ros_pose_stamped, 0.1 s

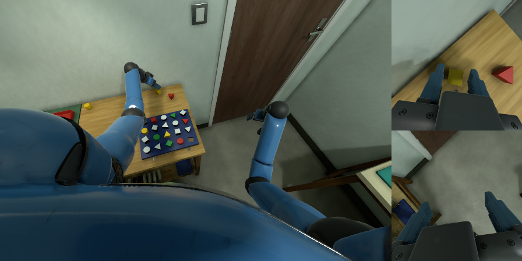R 586 -215 880, 43 0 -90, 0 -100 0, 94. L 726 469 848, 48 -18 -86, -35 -94 0, 43. Base. Camera 95 17 1486, 48 13 -87, 25 -97 0
right_pose: {position: {x: 0.5862, y: -0.2145, z: 0.8797}, orientation: {x: 0.975, y: 0.000, z: 0.222, w: 0.002}}
right_gripper: {position: 0.0940}
left_pose: {position: {x: 0.7256, y: 0.4689, z: 0.8476}, orientation: {x: 0.948, y: -0.171, z: 0.263, w: 0.047}}
left_gripper: {position: 0.0434}
base: {forward: 0.0000, left: 0.0000, turn_left: 0.000}

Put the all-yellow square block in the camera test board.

left_pose: {position: {x: 0.7252, y: 0.4689, z: 0.8420}, orientation: {x: 0.948, y: -0.170, z: 0.264, w: 0.048}}
base: {forward: 0.0000, left: -0.0001, turn_left: -0.001}
